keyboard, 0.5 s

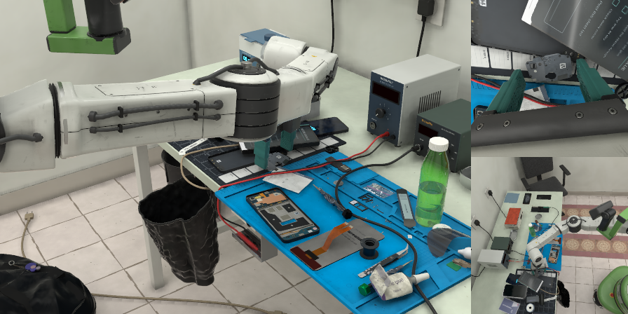R 59 611 1120, -8 99 15, 66 -6 75, 77. Camera 1362, -2 48 88, 100 4 0

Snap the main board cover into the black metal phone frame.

> f7 w1
